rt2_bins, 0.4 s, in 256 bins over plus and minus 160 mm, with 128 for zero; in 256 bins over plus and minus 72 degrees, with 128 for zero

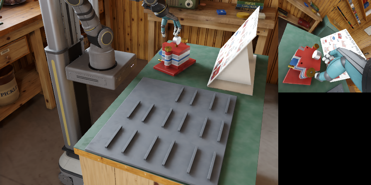R 397 49 190, 0 0 -100, 69 72 0, 44, tips 13 11 105, 17 68 106, 3 67 105. Base. Camera 728 -1112 657, -32 77 -55, 92 38 -1

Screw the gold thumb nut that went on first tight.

0 136 151 129 128 128 156 114 128 128 128 128 128 128 128 128 128 128 128 128
